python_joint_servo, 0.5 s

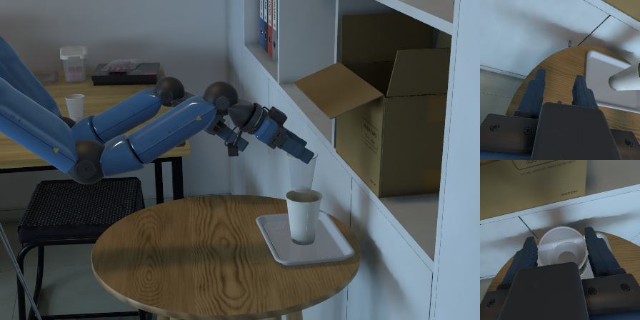R joints 2 43 77 1 -65 -1, 830 -246 1004, 82 -3 -58, -3 -100 0, 67. L joints -19 30 90 -6 -68 26, 732 14 939, 77 -16 -62, 1 -97 26, 40. Torso joints 582. Camera 411 -1887 1596, 16 93 -34, 99 -17 -1
right.servo_j([0.043, 0.751, 1.345, 0.011, -1.139, -0.010])
right.gripper.move(0.067)
left.servo_j([-0.333, 0.527, 1.566, -0.110, -1.195, 0.460])
left.gripper.move(0.040)
torso.move(0.582)

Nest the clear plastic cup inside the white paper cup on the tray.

right.servo_j([0.045, 0.767, 1.312, 0.003, -1.118, 0.000])
right.gripper.move(0.066)
